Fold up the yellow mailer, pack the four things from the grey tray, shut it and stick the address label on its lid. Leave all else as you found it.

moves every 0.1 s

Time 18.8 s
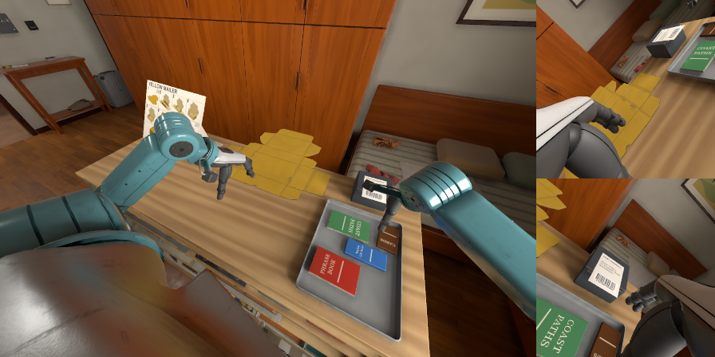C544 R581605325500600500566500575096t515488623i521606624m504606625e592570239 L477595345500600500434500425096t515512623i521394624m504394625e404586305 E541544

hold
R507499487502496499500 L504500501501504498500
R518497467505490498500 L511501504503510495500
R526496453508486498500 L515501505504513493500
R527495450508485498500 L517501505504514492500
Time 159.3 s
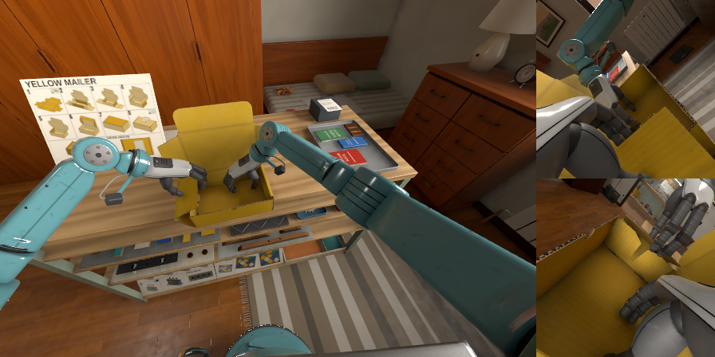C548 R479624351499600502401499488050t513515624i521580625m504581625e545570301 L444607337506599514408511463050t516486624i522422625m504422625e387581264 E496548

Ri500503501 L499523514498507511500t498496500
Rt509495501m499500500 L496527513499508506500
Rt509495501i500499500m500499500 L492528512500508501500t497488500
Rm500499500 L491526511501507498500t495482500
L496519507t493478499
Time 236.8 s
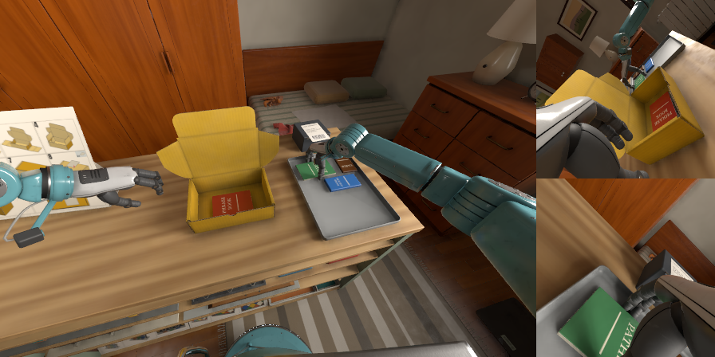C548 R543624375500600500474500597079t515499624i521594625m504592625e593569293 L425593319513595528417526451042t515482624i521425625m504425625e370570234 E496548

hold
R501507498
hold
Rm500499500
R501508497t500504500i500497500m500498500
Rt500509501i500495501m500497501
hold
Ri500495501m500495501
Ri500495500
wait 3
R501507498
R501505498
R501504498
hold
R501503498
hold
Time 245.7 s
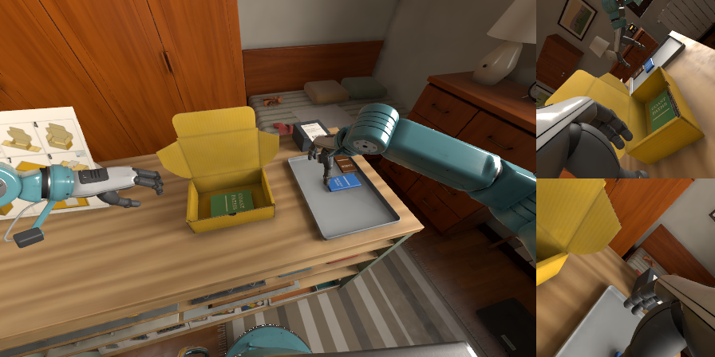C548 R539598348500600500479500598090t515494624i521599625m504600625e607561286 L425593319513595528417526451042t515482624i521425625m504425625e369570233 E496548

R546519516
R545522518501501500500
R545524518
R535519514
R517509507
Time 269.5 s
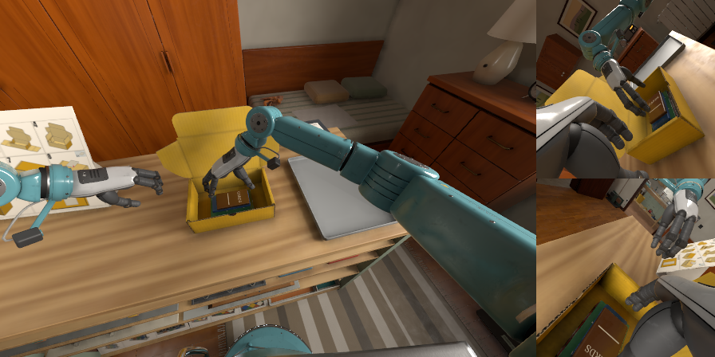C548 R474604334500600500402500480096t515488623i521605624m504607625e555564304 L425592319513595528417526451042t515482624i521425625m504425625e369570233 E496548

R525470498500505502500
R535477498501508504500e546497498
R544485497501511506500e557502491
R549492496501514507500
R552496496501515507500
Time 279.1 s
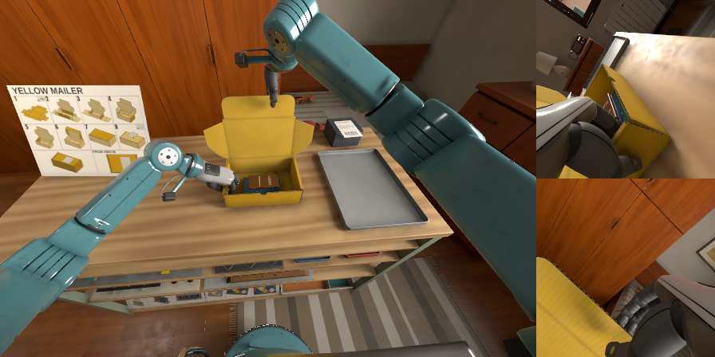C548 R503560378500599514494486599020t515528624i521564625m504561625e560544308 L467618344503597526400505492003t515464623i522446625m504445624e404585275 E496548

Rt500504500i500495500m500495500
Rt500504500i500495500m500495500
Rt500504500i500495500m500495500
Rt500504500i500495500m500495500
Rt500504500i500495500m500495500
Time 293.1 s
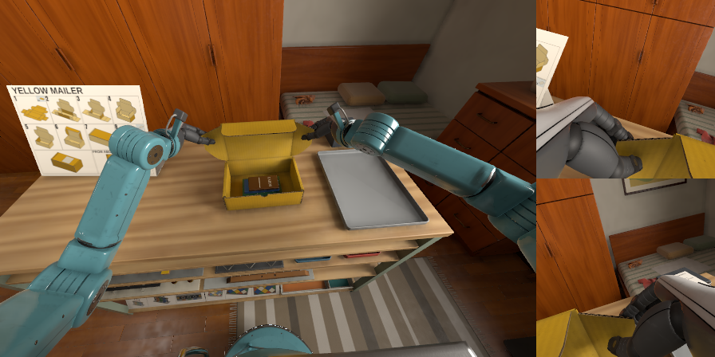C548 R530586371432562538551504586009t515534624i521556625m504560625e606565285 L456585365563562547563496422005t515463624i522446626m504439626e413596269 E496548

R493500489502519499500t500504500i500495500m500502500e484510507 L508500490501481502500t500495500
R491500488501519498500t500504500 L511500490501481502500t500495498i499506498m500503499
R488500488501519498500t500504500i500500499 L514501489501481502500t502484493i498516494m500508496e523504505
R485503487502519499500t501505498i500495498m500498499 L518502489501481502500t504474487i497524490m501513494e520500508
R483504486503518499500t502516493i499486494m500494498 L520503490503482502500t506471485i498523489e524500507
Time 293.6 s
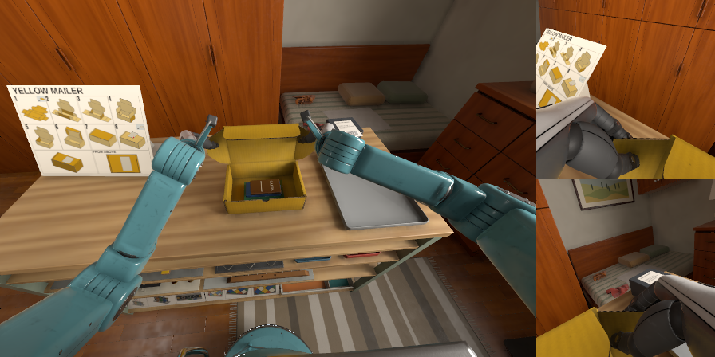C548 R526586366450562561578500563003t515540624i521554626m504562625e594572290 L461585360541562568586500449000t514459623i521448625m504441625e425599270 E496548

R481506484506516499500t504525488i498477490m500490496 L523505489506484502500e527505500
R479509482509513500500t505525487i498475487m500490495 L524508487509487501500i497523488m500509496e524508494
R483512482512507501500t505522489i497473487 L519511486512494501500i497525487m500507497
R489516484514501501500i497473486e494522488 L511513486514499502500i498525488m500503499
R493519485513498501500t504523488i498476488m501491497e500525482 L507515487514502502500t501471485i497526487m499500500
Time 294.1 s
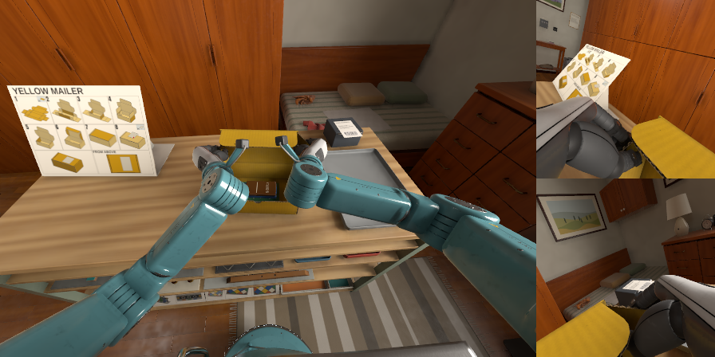C548 R522587358464546581589490544000t515545621i522555626m504560624e584581291 L467588353523547585595509469000t518459624i521445626m505448622e431604265 E496548

R494521487511498500500e499526480 L507515489512503501500
R495523490509498500500e498523481 L506516491510503501500
R495525492507498500500e499519483 L506516493508502502500
R496526493504499500500e498516485 L507516494506502502500
R496528495502499499500e497515486 L507517495504503501500
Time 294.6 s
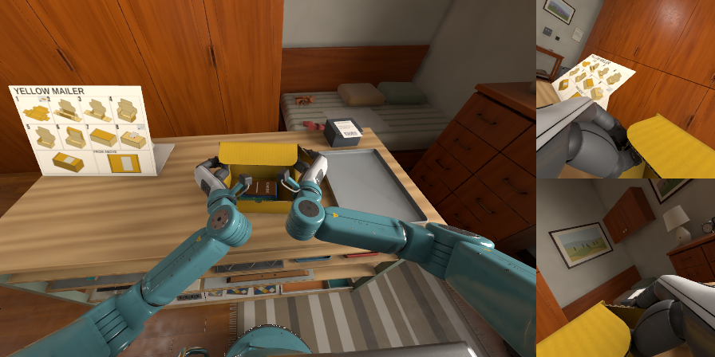C548 R521590353463526589589483542000t516546621i521556626m505561625e585590283 L467592348523528593595517472000t518458623i522444627m504447623e426608256 E496548

R496531494500499499500e498515485 L506519495501503501500t499473485m501500500
R497535492498499499500e498516484 L506522494500503501500t500473485m501504498e500507485
R500501502500500500500e500500500 L500501502500500500500e500500500
R500501502e500498502
R500503502
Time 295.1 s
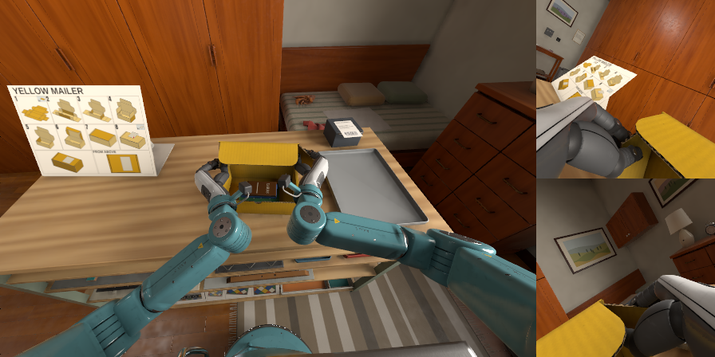C548 R522590352462523590588480542000t516546621i521556626m505561625e586592280 L467593347522524595595518473000t522455622i522443627m505446623e425608254 E496548

hold
hold
Rt504521489i498476490m500491496
Rt502511495i499488496m500496498 Lt499475486i497528487
Rt499500500i499500500m501500500
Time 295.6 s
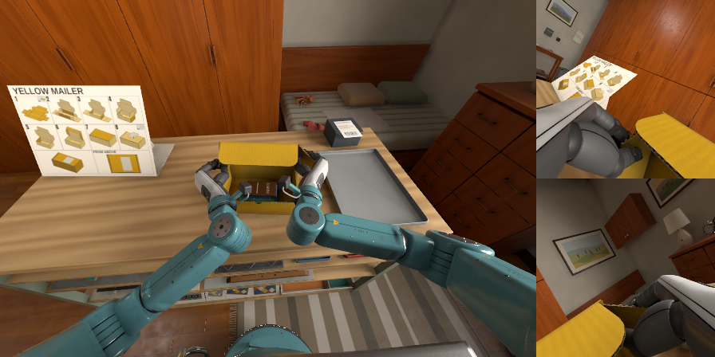C548 R522590352463522590589481542000t516546621i522556627m504561625e585592280 L467594347522524594595518473000t522455622i522443627m505446623e425608254 E496548

Rt500499500i499501500m500501500
Rt500499500i500501499m500502500
Rt500498500i500501499m500502500
Rt500497500i500502499m500503500
Rt500486502i500511499m500509500
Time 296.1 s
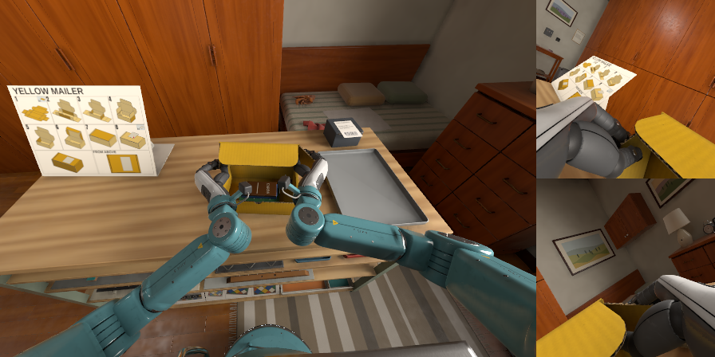C548 R522590352463522590589481541004t515543622i521560626m505565626e585592279 L467594347522524594595518473000t522455622i521443627m505446623e425608254 E496548

Rt500480502i500517498m500513499
Rt500479502i500520498m500513500
Ri499516498m500507500 Lt500474486i498527488
Rm499503500
Rt500497500i500501500m499501500
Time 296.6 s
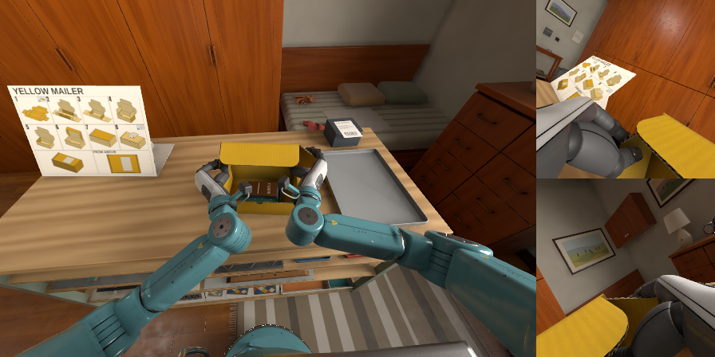C548 R521591352463523590589481542047t515519624i520584623m504579625e585592279 L467594347523524594595518473000t521455622i521443627m505446623e425608254 E496548

Ri501494502
Ri501492502
R503500500499497499500t500499500i500493501 L501501501498501500500
R507499500496492497500i500495500m500499500 L501500503496501500500
R511497499494489495500i500496500m501498500 L502498504494500501500
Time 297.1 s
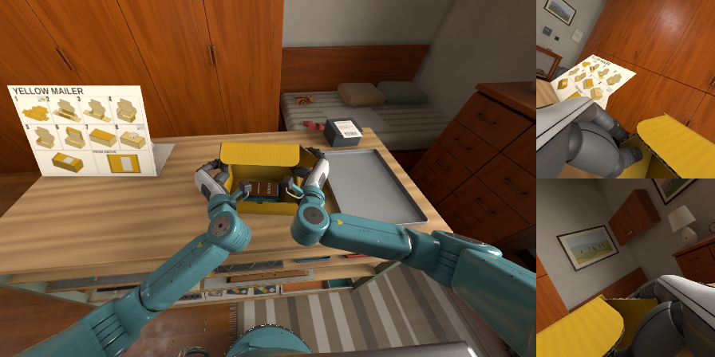C548 R523591352458526587586480547045t515518624i521576625m504580625e589591279 L467593347523526594594517472000t521456623i521444627m505446623e426608254 E496548

R512497499493488494500m501497500 L502497505493500501500t501474485
R512497499493487494500i500499500m500497500 L501497505494500500500
R512496499493487494500i500502500 L500498504494500500500
R512496499493487495500 L501498504494501500500
R512497499492487495500 L501497505494501500500
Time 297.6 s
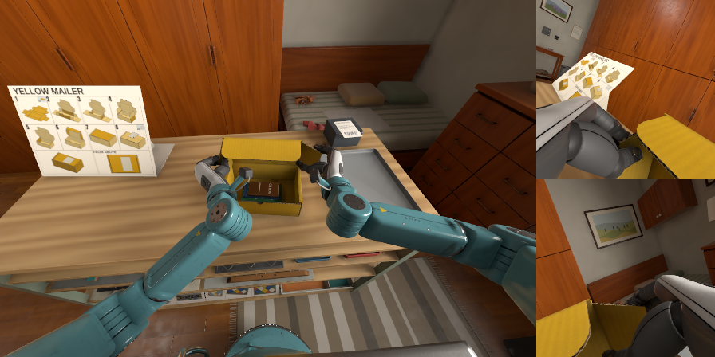C548 R528590351443541571570479568043t515518624i521575625m504576625e605580276 L467592349523536590594515470000t522455622i521444627m505445623e428607258 E496548

R509498499494490496500e521477496 L501498504495500500500
hold
hold
hold
hold
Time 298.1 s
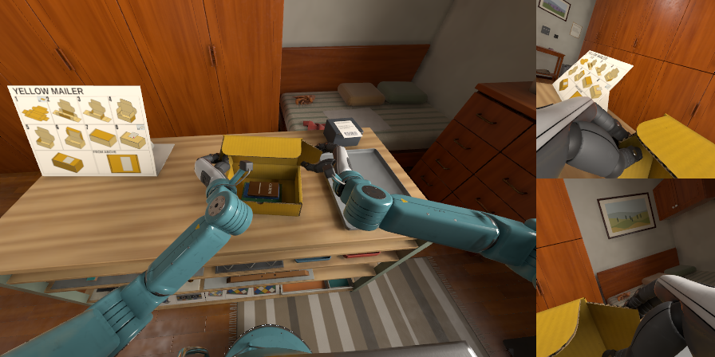C548 R530589350439547564564481575043t515518624i521576625m504576625e611574275 L468591350522540589594514470000t522455622i521444627m505445623e429606259 E496548

R503499500t500503500i500497500m500497500
R506498501501501500500t500505500i500495500m500495500
R507497501502501500500m500495500 Lt502474485i498526488
R506497501502501500500t500504500i500495500m500495500
R504498501t500503500i500495500m500495500
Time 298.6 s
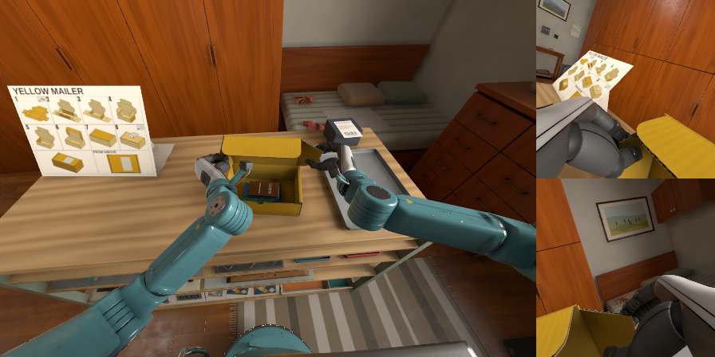C548 R533588350440546566564479574032t515523624i521570625m504569625e612573273 L468591350522540589594514470000t522455622i521444627m505445623e429606259 E496548

Rt500503500i500495500m500495500
Rt500503500i500495500m500495500
Rt500504500i500495500m500495500
Rt500504500i500495500m500495500
Rt500504500i500495500m500499500
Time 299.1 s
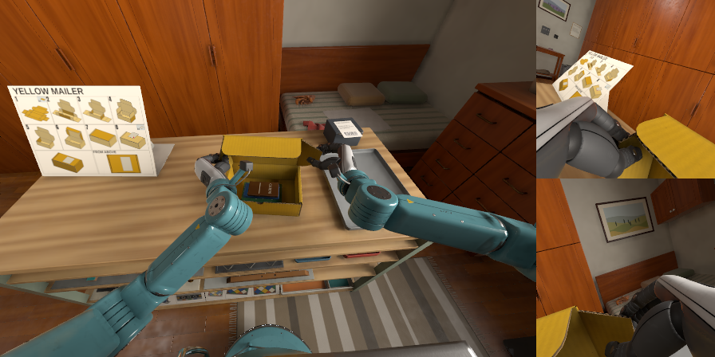C548 R533588350440546566565479573019t516528624i521562625m504562626e612573273 L468591350522540589594514470000t522455622i521444627m505445623e429606259 E496548

Rt499504500i500495500m500501500
Rt499504500i500495500
Rt500504500i500495500
Rt500504500i499500500
Rt500504500i500501500
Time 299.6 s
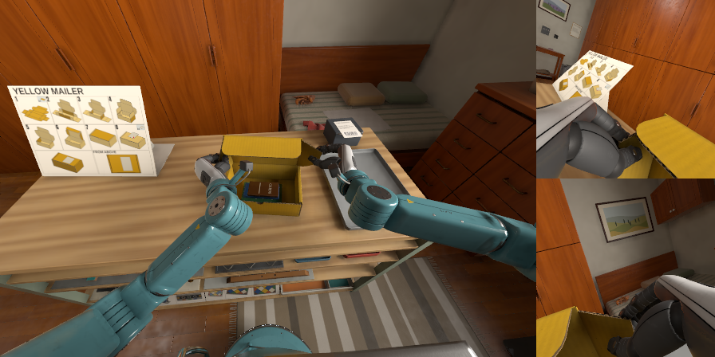C548 R533588350440546566565479573012t515534624i521558626m504564626e612573273 L468591350522540589594514470000t522455622i521444627m505445623e429606259 E496548

Rt500504500
Rt500504500 Lt503474485m500507496
R499501500t500504500
Rt500504500
Rt500504500
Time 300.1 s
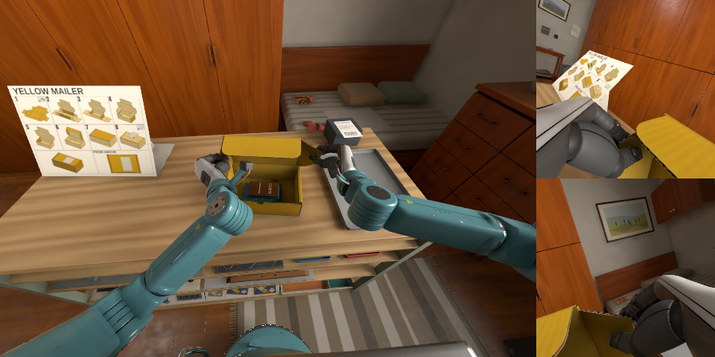C548 R533588350440545566565479573007t515540624i522559626m504564626e612574273 L468591350522540589594514470000t522455622i520444627m504445623e429606259 E496548

Rt500504500
Rt500506498i499493498m500497499
Rt502516492i499485494m500493497
Rt503525486i498479491m501490496
Rt504527485i498479490m501491496
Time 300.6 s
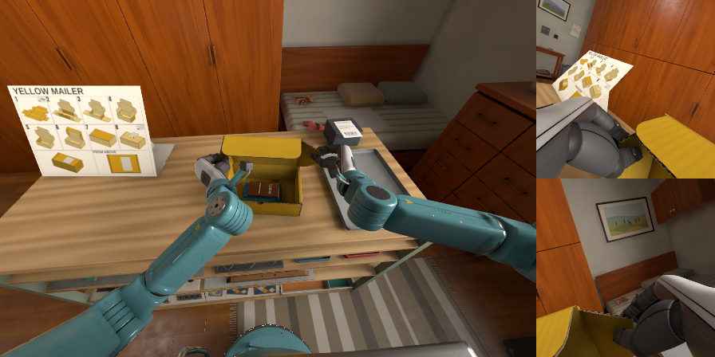C548 R533588350440545566564479574000t514545622i518556625m504560624e612574273 L468591350522540589594514470000t522455622i520444627m504445623e429606259 E496548

hold
hold
hold
R500499500
hold
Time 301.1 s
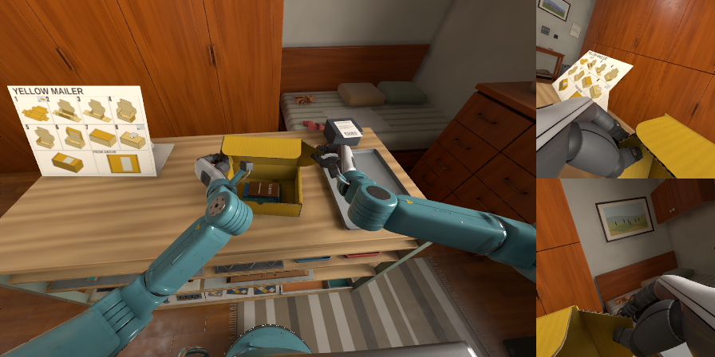C548 R533588350440546566565479573000t516545622i524555625m505560624e612574273 L468591350522540589594514470000t522455622i520444627m504445623e429606259 E496548

hold
R500499500
R500498500
hold
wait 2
R499500498500506501500
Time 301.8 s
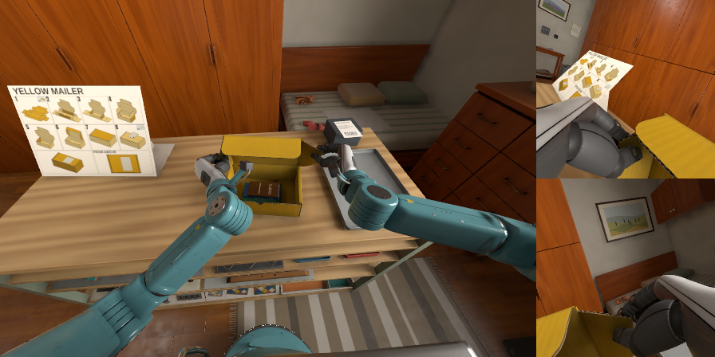C548 R533588350440546566564479574000t516545622i524555625m505560624e612573273 L468591350522540589594514470000t522455622i520444627m504445623e429606259 E496548

R498501496500512503500t505526486 Lt504474485i498525488m500506497
R496501495500515504500
R496501495500515504500
R495501495500515503500e474516511 Li496524489
R494502494500515503500
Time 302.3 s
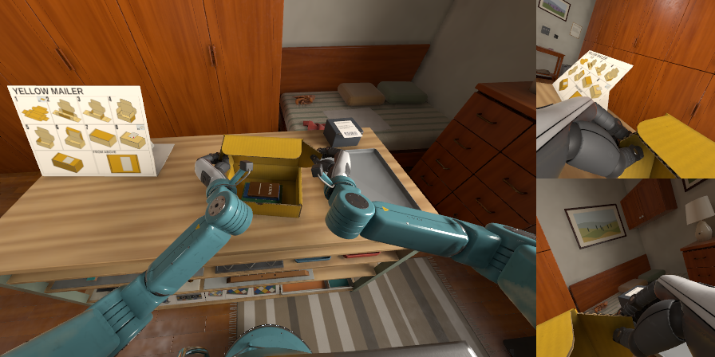C548 R532588348455543579582483555000t515545622i524555625m505561624e601582277 L468591350522540589594514470000t523455622i523444627m504445623e429606259 E496548

R492502494499513503500e469520507 L500501501499501499500
R490503495499512502500e468523502 L501501501498502498500
R488502497499508502500e471519500 L502501501497503497500
R487503499498504501500t506524487i495480490m500490496e476514500 L502500502496505496500
R487502503e482510500 L502500502
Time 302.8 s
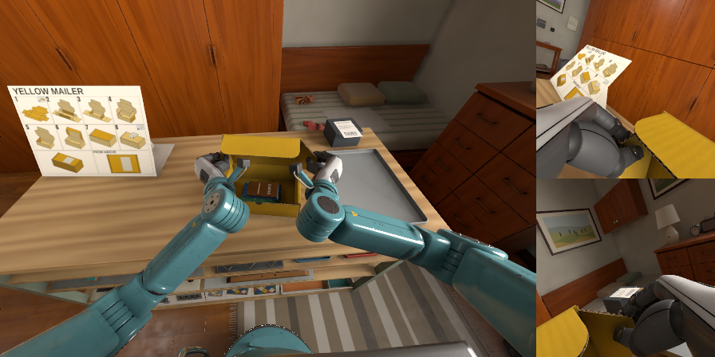C548 R529589346469542585591488540000t516546622i524555625m505560624e587591279 L468591351527543586594510466000t524455622i523443627m504446623e429606260 E496548

R486503506499499501500e485508499 L503501502498502500500
R487501507i495478489m499492496e487506499 L504501502
R488501507e488506500 L504501502i496526488m501503499
R488501508500498500500t505525486m500494497e489505500 L504501502500502500500
R489501509499497500500e490504500 L504502502500501501500
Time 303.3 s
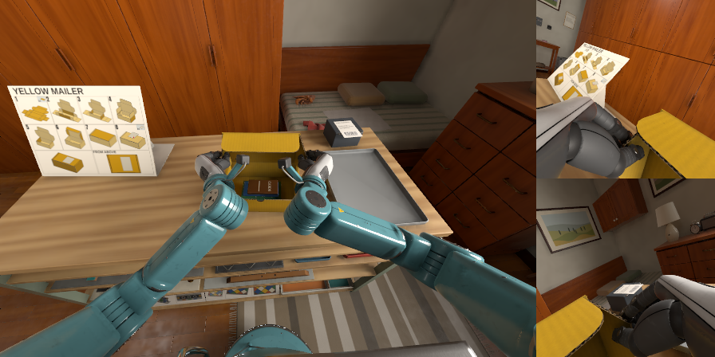C548 R524589350468542585591489540000t516545623i521557625m504557623e581595279 L468591351528544586593510465000t525455622i522442627m504446623e429606261 E496548

R489501509m501497498 L504502502t500473485m500504498
R489501508499497500500 L504502502
R491501505 L504502502499502500500
Rt503526486i499476489m500499500
hold
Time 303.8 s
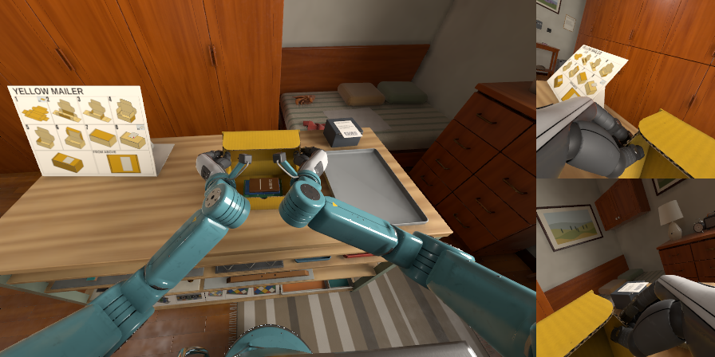C548 R521589353468543584591489540000t518544623i521558626m505556622e578595280 L469590352526544586593511465000t525455622i522442627m504446622e430605261 E496548

hold
R495504498501498501500 L504505499502502500500
R495507495503498501500 L504508496504502500500
R495509493504497500500 L504510494505502500500
R495509493505497500500 L505510494505502499500
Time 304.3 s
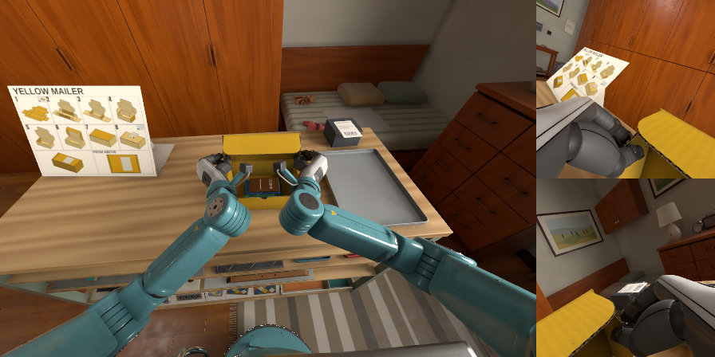C548 R522591351468538587591488540000t518544623i521559626m505556623e579596278 L469592350526539588593514466000t524455622i522442627m504446623e428607259 E496548

R496509492505498500500 L505510494504502499500
R495508492504498500500 L506510494504502500500
R496508493504497500500 L506510494504502500500
R496508493504497500500 L506509494504502500500
R496506495t502526486 L505507496t499475486i497528488
